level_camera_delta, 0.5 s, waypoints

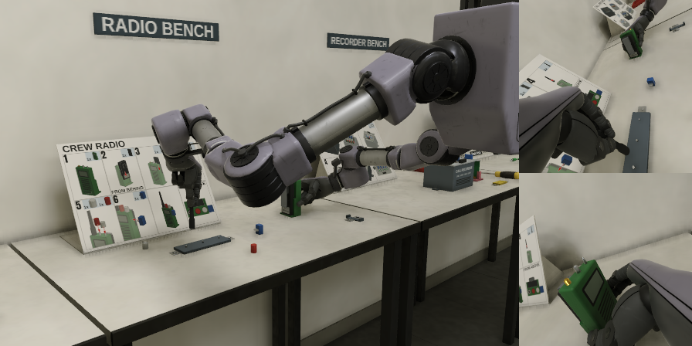R 106 384 1523, -70 50 -51, -59 -1 81, 54, tips 15 13 124, 24 82 126, 5 82 125, -12 43 55, -28 40 51. L -173 300 1199, 0 100 3, -15 3 -99, 0, tips 16 -39 123, 21 -52 125, 5 -55 125, -12 -42 56, -28 -40 51. Base. Camera 1229, 0 19 98, 100 1 0

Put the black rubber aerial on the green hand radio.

R501501499500500500486t502534492i501484498m500483496r500500500l500500500 L597456596503505492500t500490497i500504499m500505497r500500500l500500500
